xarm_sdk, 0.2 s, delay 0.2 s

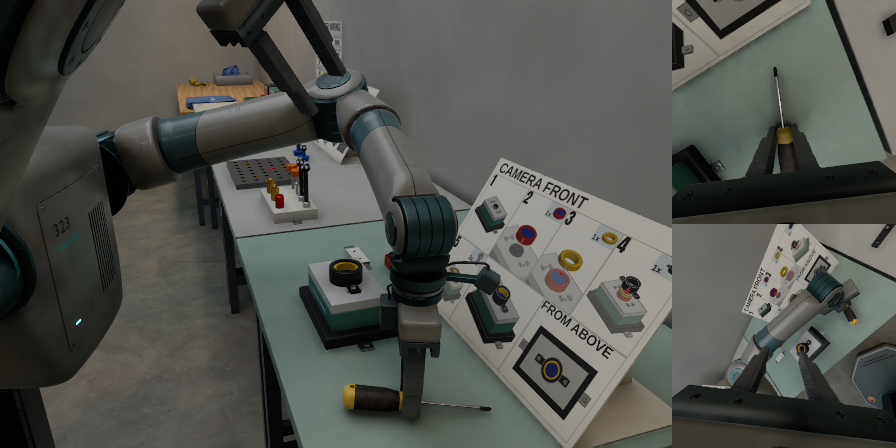R 455 -7 432, 45 44 -77, -55 -55 -64, 55. L 570 -97 21, 0 0 -100, -9 -100 0, 27. Base. Camera 449 -659 511, 3 93 -37, 100 -4 -1
right.set_servo_cartesian([455.2, -6.7, 431.9, -140.5, -0.3, -45.3])
right.set_gripper_position(366)
left.set_servo_cartesian([570.3, -97.3, 20.8, -179.8, 0.2, -5.4])
left.set_gripper_position(176)
base.move(0.0, 0.0, 0.0)

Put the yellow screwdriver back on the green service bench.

right.set_servo_cartesian([454.9, -6.8, 432.0, -140.5, -0.3, -45.3])
left.set_servo_cartesian([570.2, -97.2, 14.7, -179.9, 0.0, -5.4])
left.set_gripper_position(0)
base.move(0.1, 0.0, 0.0)
